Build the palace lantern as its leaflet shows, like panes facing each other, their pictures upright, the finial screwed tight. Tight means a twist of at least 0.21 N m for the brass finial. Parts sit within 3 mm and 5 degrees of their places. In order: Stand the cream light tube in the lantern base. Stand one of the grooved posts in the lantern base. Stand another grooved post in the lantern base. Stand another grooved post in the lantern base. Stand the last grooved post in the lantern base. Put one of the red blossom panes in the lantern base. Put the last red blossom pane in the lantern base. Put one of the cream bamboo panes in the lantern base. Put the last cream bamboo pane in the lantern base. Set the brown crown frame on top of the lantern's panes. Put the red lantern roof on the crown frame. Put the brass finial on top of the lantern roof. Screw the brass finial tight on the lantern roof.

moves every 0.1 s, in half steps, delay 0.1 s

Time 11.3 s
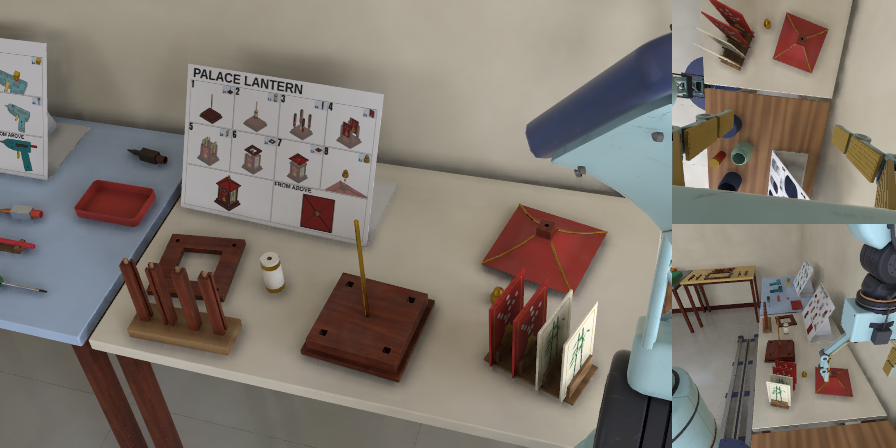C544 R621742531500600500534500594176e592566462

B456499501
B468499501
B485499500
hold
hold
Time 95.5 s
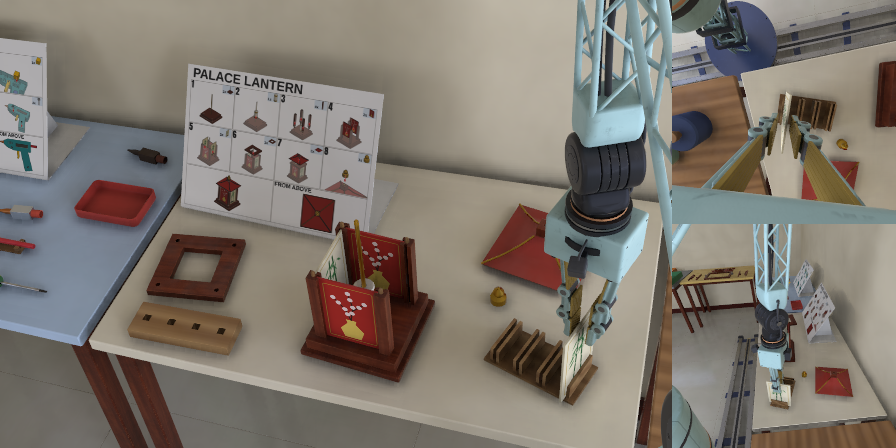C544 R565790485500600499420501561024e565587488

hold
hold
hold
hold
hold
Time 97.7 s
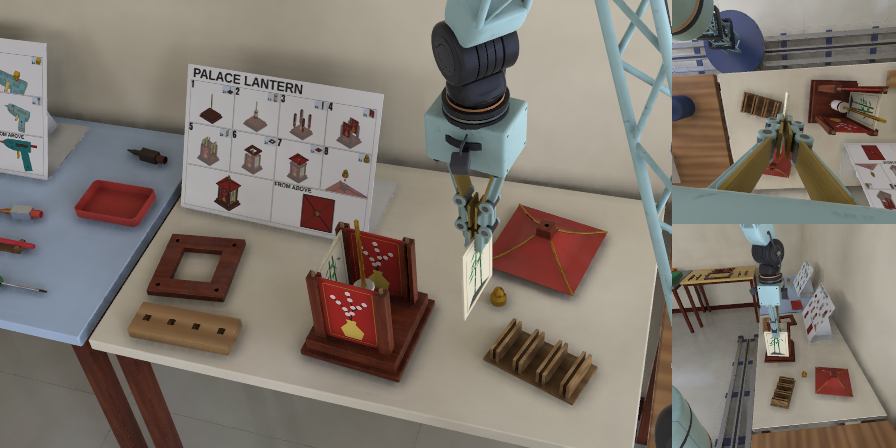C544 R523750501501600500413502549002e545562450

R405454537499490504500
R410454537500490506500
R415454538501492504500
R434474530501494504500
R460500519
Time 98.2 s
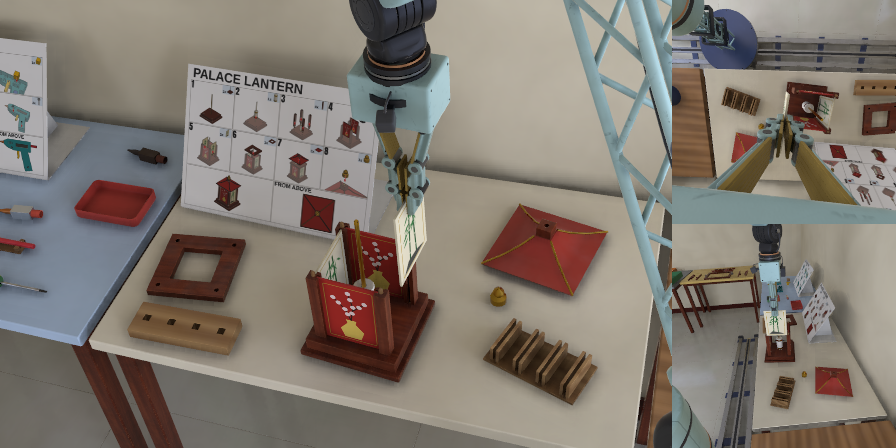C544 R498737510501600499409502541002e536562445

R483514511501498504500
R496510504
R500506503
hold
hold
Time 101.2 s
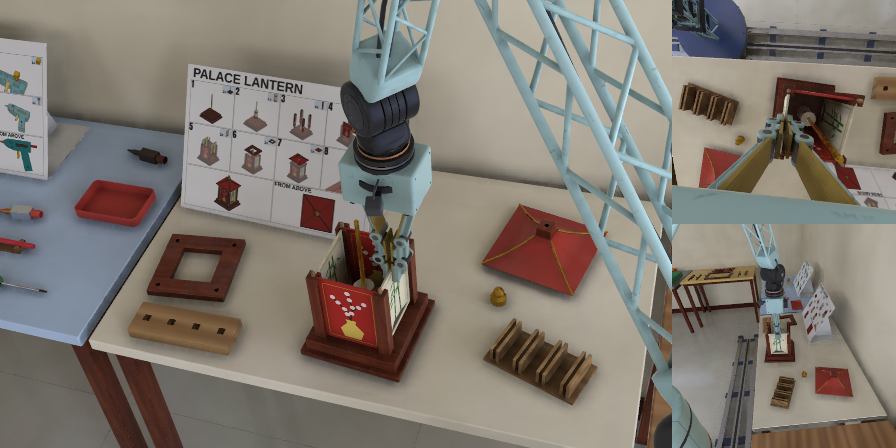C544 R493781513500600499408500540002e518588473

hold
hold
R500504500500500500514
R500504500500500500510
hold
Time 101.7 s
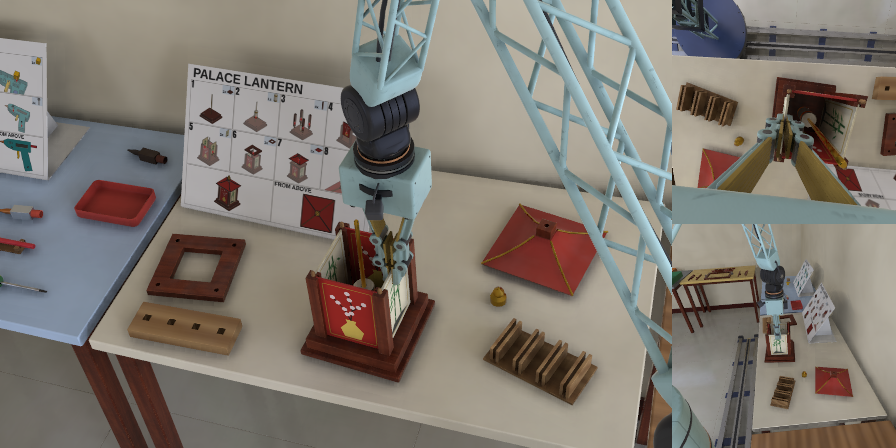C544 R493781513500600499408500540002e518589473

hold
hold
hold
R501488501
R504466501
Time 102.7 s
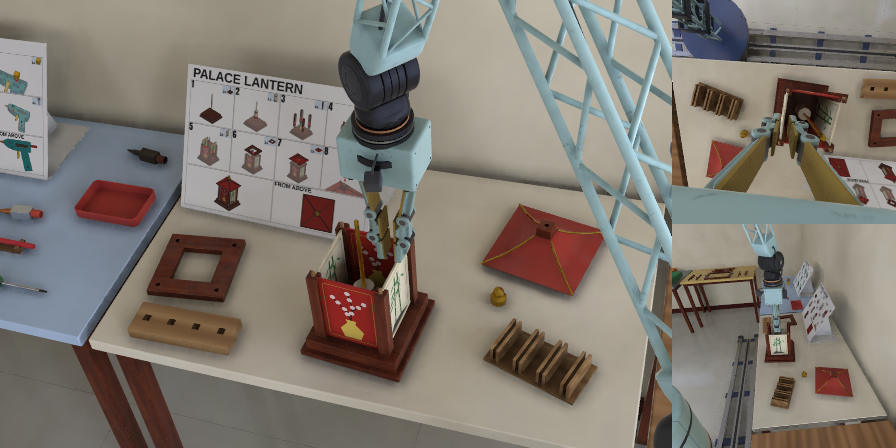C544 R493764513499600501408499539016e524577463

R470412535497494500500
R454444556497494500500
R439490575499494499500
R429530579499496499500
R425550575500496500500
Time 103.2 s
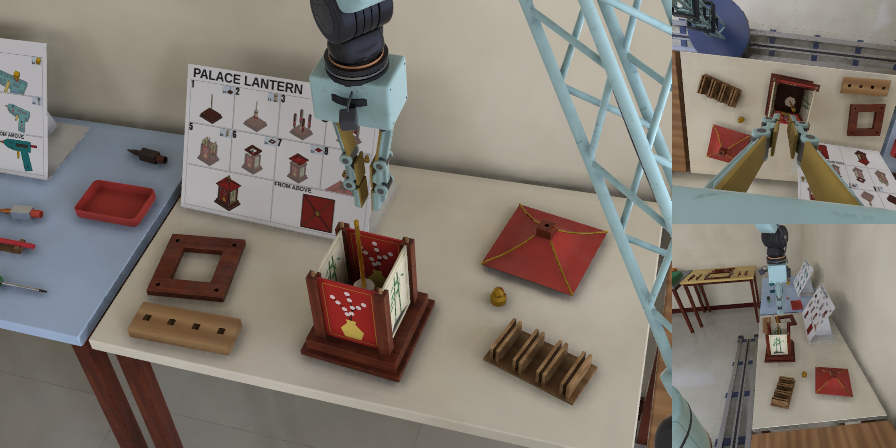C544 R484746524500600500406500534016e525574458

R423554564501496501540
R416556554503496503540
R410556545503496503540
R409554541506496503540
R405552539506496503540
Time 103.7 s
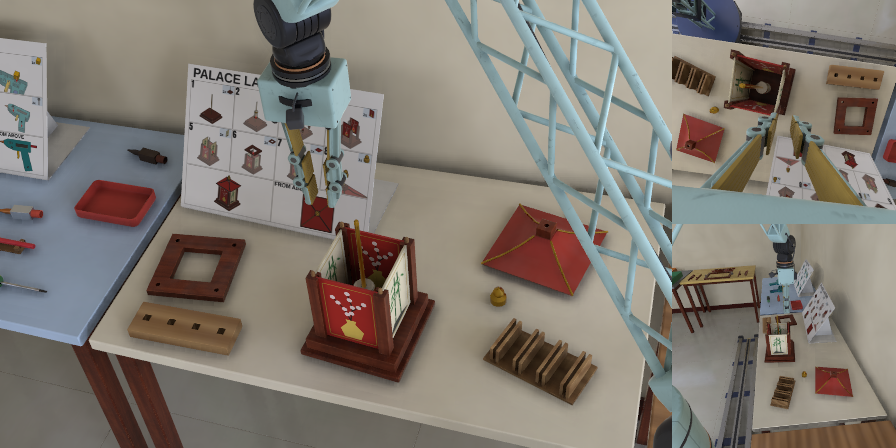C544 R463760540501600497405502531035e510593472

R403550535504496504540
R403550532504496504540
R405552531504496504540
R403552532504496504540
R405552534503496503540
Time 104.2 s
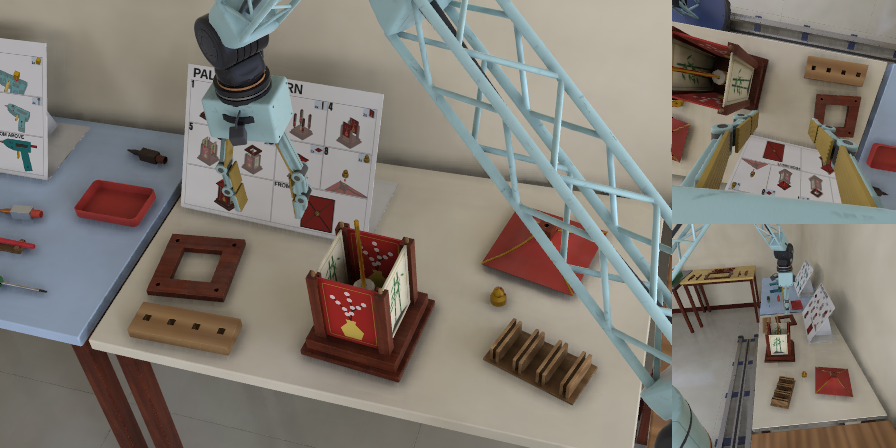C544 R438772549502600498404502527107e493613479

R403552535504496504540
R400556532504498504540
R405562531503498506527
R406568532503496506500
R417576533504494504500
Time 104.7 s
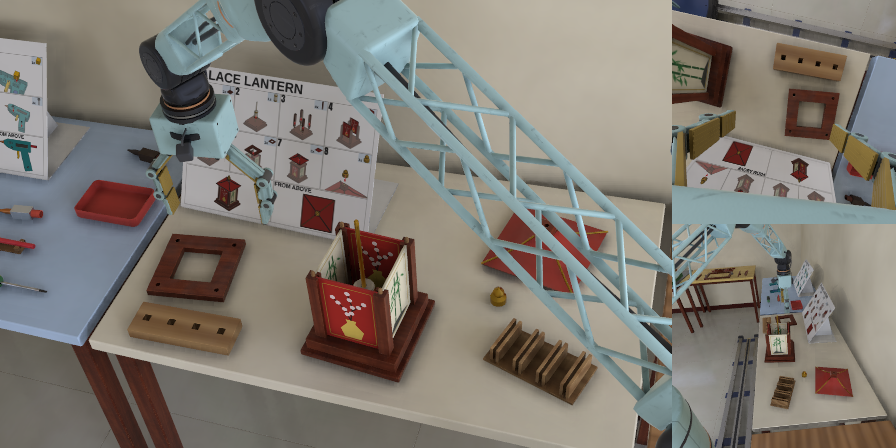C544 R413786557502600498403503525176e478639485

R429586527
R445594520506496506500
R463600514504496507500
R480586505503496506500
R494564503
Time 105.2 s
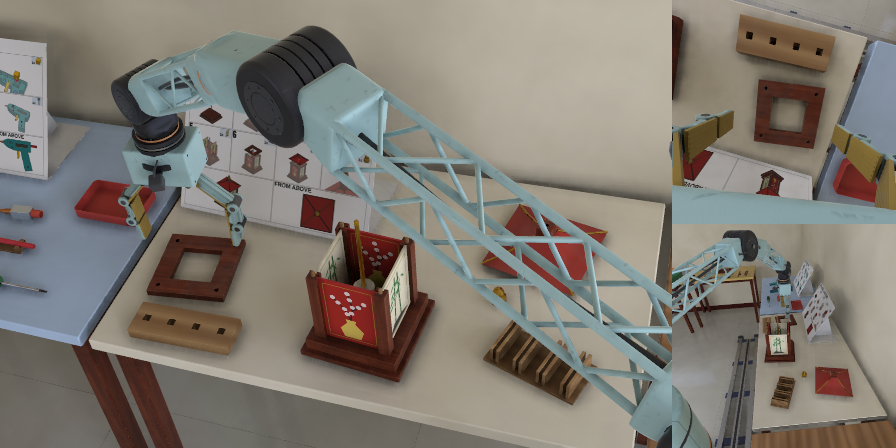C544 R396807564502600498402502521176e468671489

R500536500504500504500
hold
hold
hold
hold
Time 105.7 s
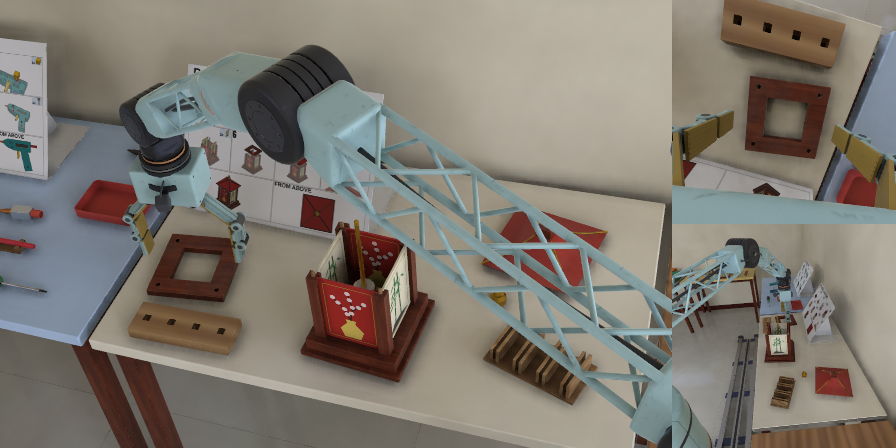C544 R396816564500600499402500520176e468676489

R497522500
R496540501
R497546500
R500532500
R500516500
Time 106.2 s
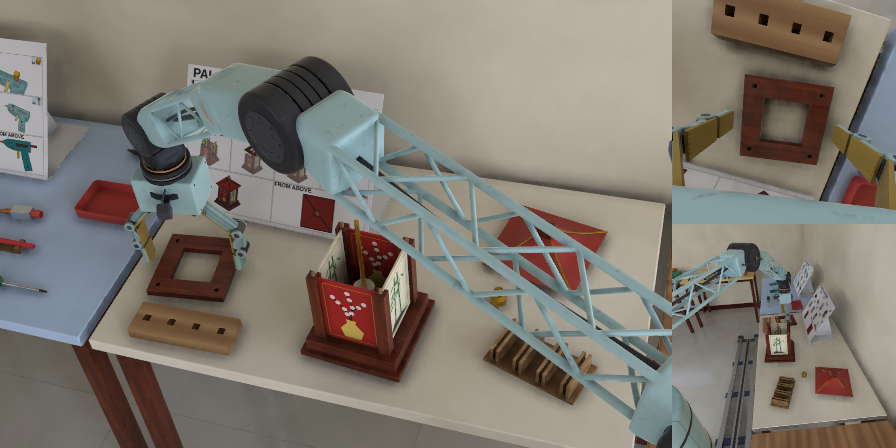C544 R395823564500600499402501520176e467682490

hold
hold
R500500500500500500460
R501502499500500500460
R501500499500500500460
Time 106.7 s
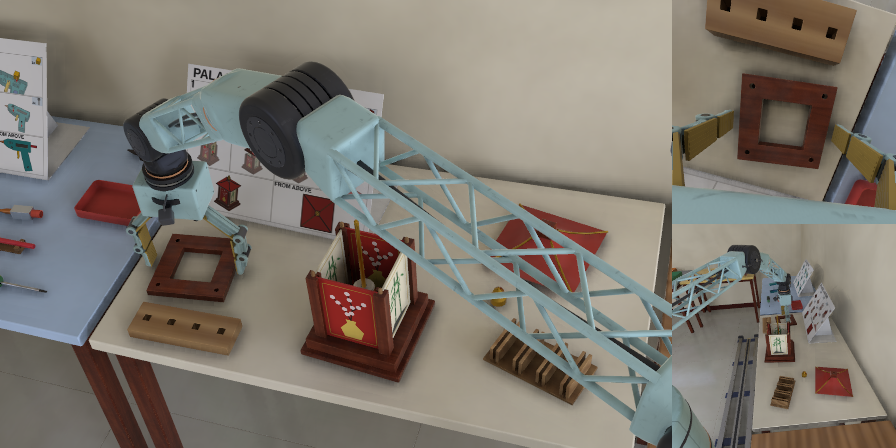C544 R395825564500600499402500520176e467683490

R500498500500500500460
R500500500500500500460
R500500500500500500490
R500500500500500500490
R500500500500500500490
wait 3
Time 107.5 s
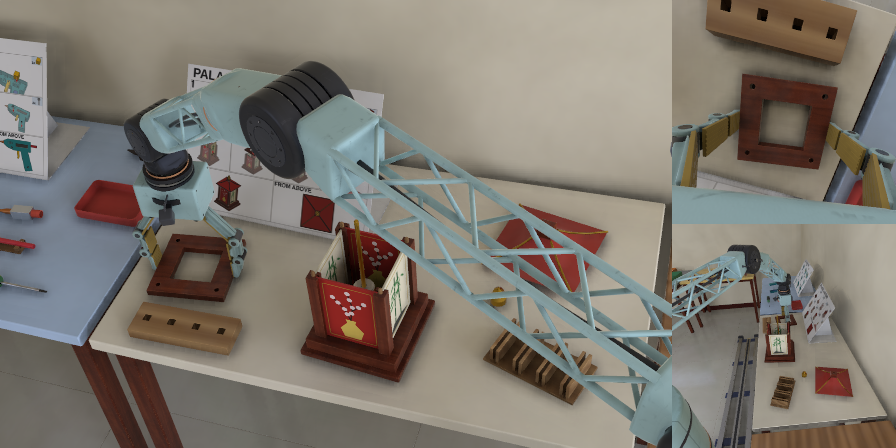C544 R395825564500600499402500520155e467683490

hold
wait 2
R500482500
R503460497
R513428490500502500500
R526410481500504500500
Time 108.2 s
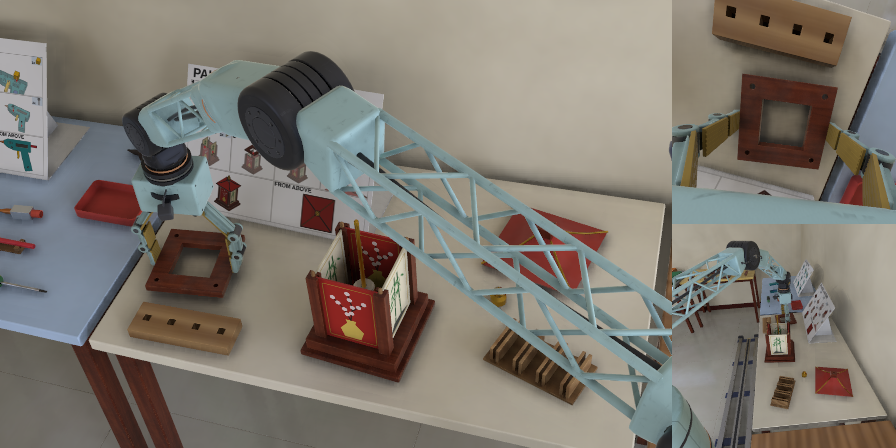C544 R396819563500600500402500520155e467679489

R543402472499504499500
R557404467497504497500
R567412466496504496500
R573416463
R573422460496504496500
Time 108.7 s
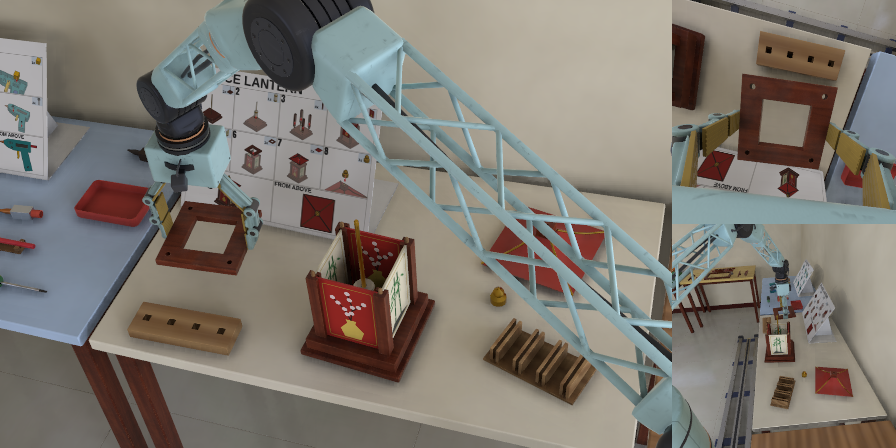C544 R410796556498600502403498524155e475645485

R573426460
R571426459494504494500
R570426460
R573426460496504496500
R576428463496504496500
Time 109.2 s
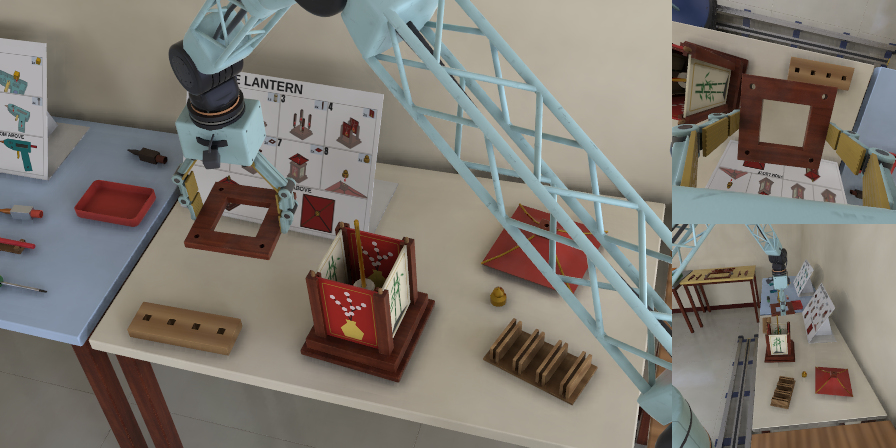C544 R429776545498600501404498527155e487617477

R578428463494504497500
R580430462
R578430460496504496500
R576432460
R576430460496504496500
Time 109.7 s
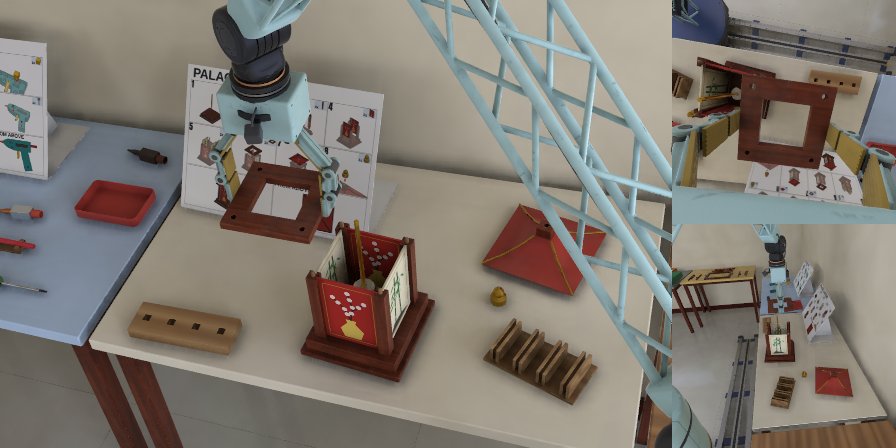C544 R449757535498600501405498531155e503594468

R573426460496504496500
R573426457496504496500
R574438456496504496500
R577474456496506496500
R574516459496506496500
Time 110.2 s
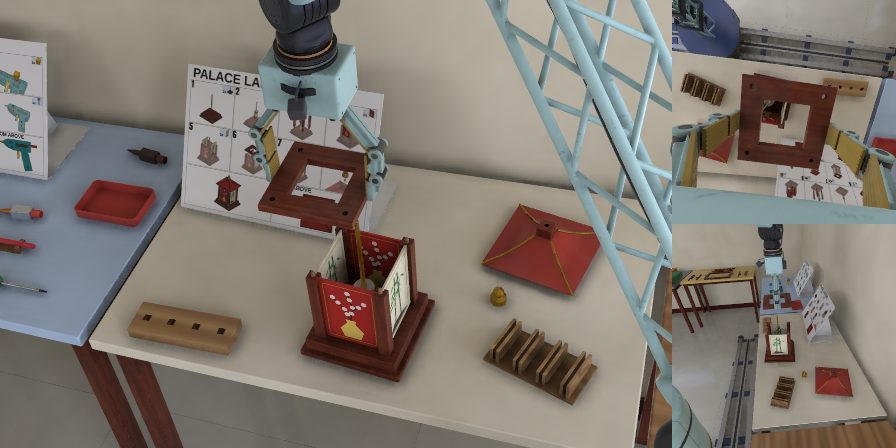C544 R469740524498600501406498534155e519575455

R554566475496506496500
R533600491497506497500
R510612499
R503602497500504497500
R501576496
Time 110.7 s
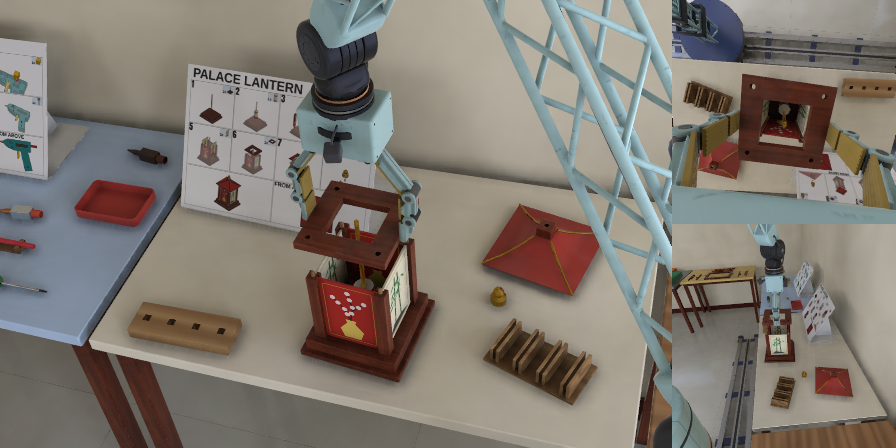C544 R480761519500600498408501539155e519579462

R501554499
R500526500
R500510500
hold
R500498500
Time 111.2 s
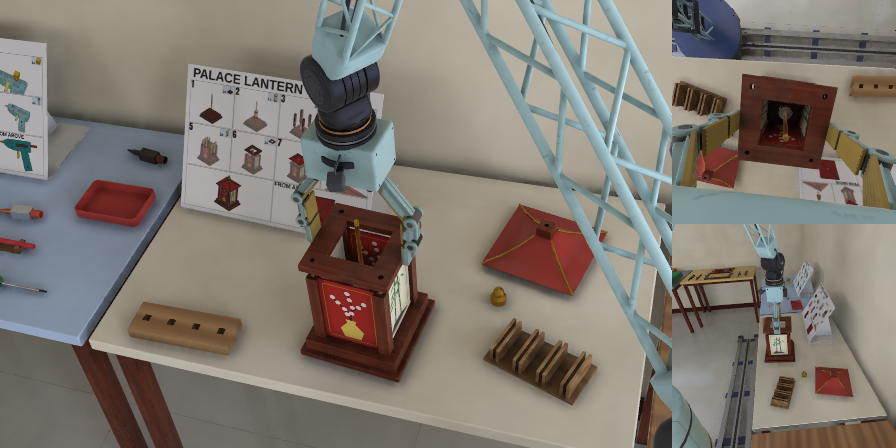C544 R480772519500600499408501540155e514587468

hold
hold
R499510501
R497522500
R496524501
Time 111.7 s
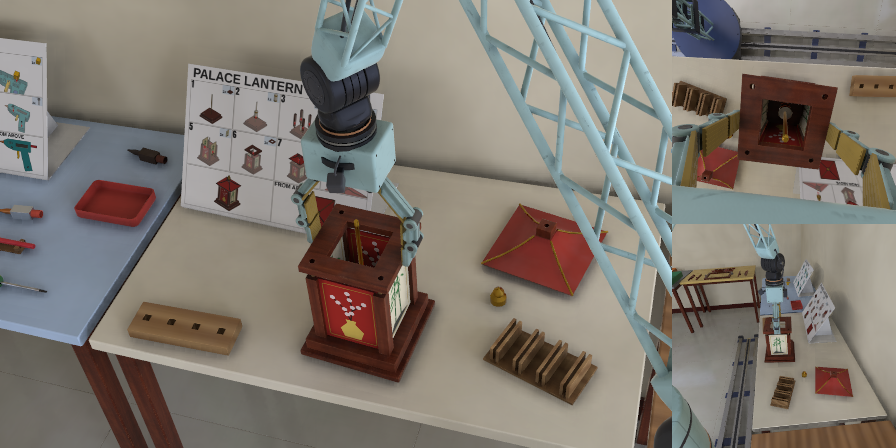C544 R480773519500600499408501540155e514587469

R499518501
R500514500501500501500
R501514499
hold
R500504500
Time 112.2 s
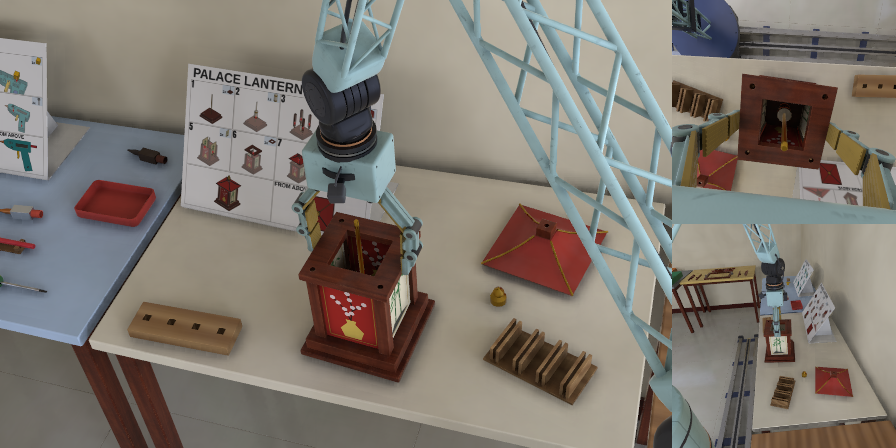C544 R479777519500600500408500540155e512590471

hold
hold
hold
hold
R501504499
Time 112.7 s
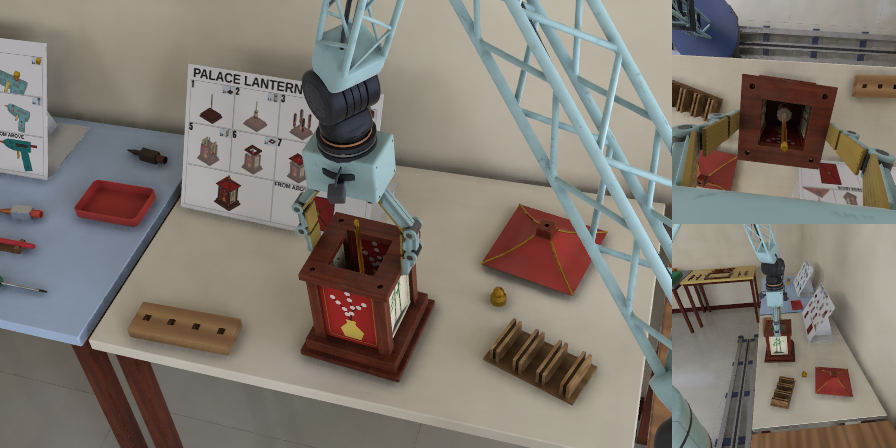C544 R479777519500600500408500540155e512590471

hold
hold
hold
hold
hold
hold
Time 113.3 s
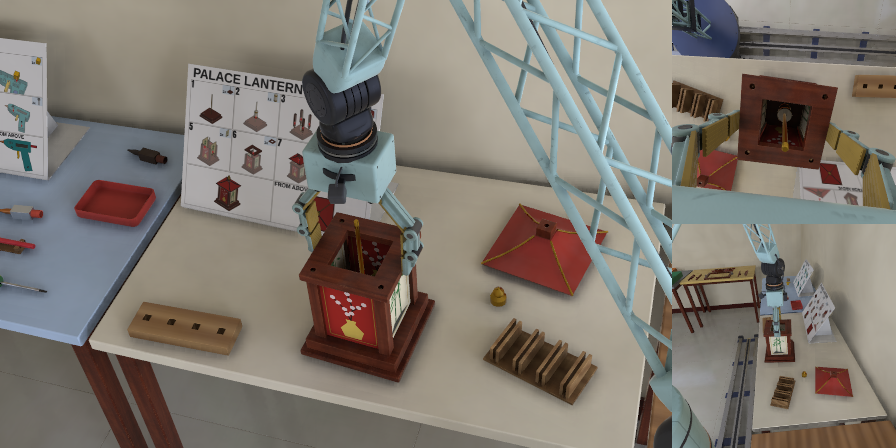C544 R479777519500600500408500540155e512590471

hold
hold
hold
hold
hold
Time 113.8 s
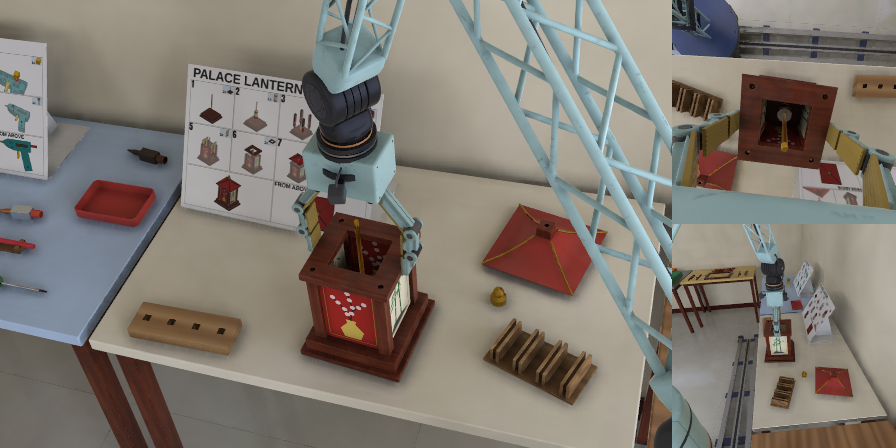C544 R479777519500600500408500540155e512590471

hold
hold
hold
hold
hold
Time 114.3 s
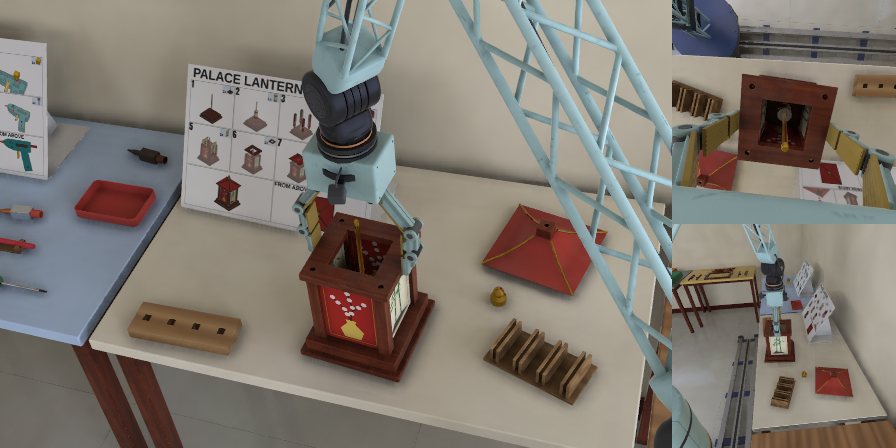C544 R479777519500600500408500540155e512590471

hold
hold
hold
hold
hold
hold
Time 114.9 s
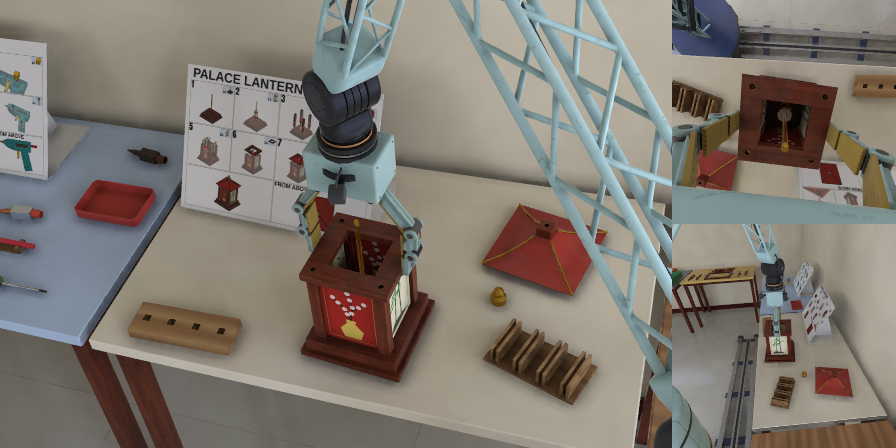C544 R479777519500600500408500539155e512590471

hold
hold
hold
hold
hold
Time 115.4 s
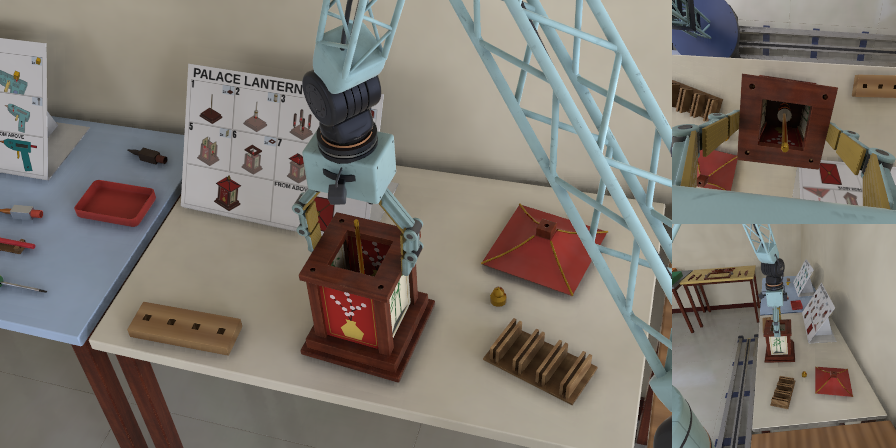C544 R479777519500600500408500540155e512590471

hold
hold
hold
hold
hold
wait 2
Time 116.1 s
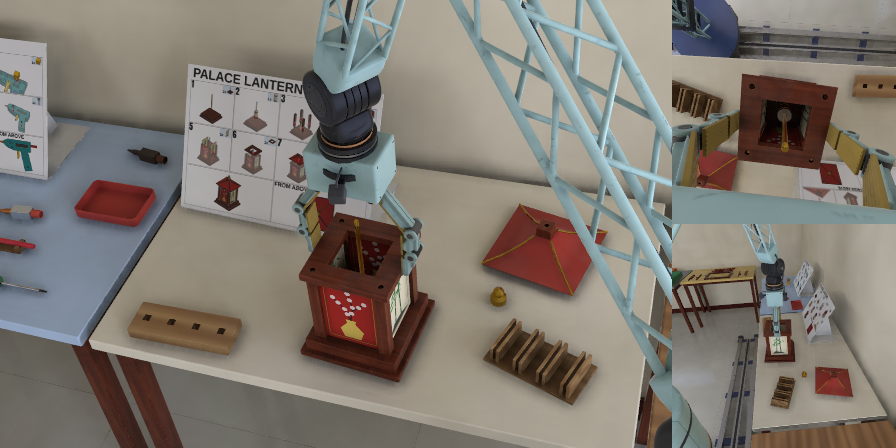C544 R479777519500600500408500540155e512590471

hold
hold
hold
hold
hold
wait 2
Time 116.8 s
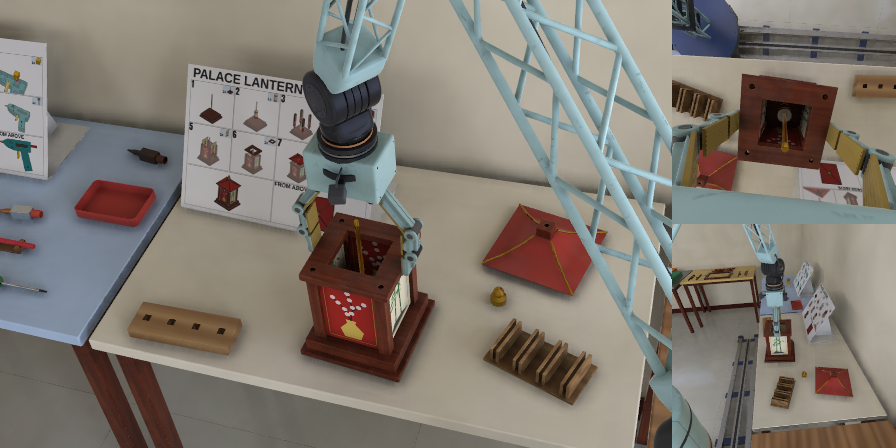C544 R479777519500600500408500540155e512590471

hold
hold
hold
hold
hold
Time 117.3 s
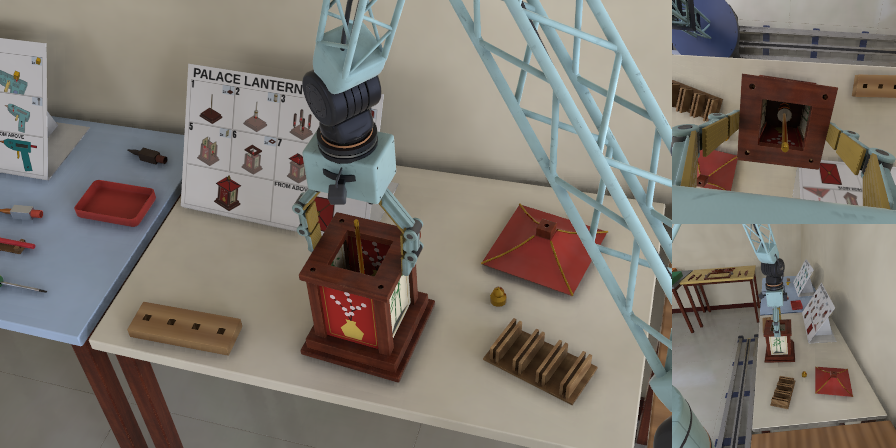C544 R479777519500600500408500539155e512590471

hold
R500504500499500499521
hold
hold
hold
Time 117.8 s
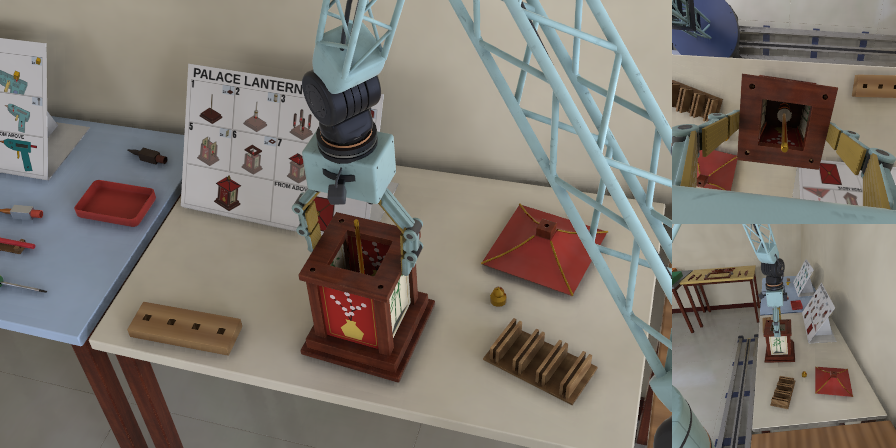C544 R479778519500600500408500539159e512590471

R499498501500500500500
hold
R500494500
R499476499
R501452499
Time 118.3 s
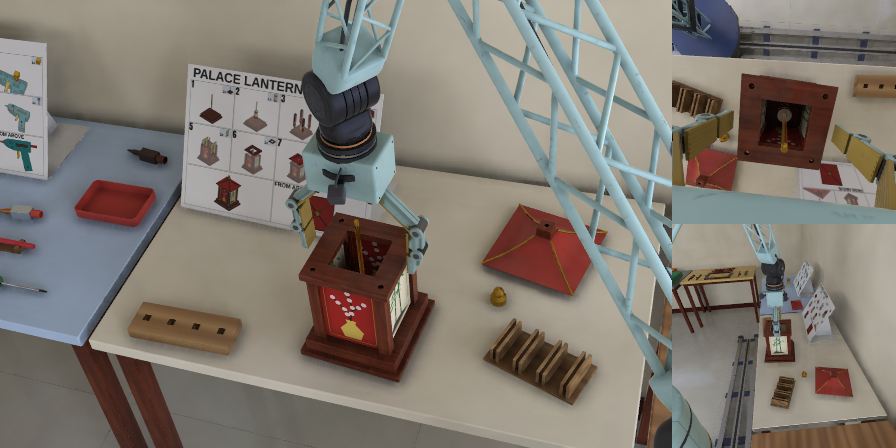C544 R479778519500600499408500540176e512590471

R508426503500502500500
R527418513500504500500
R559434526499504499500
R586466537497504500500
R597500545497506500500
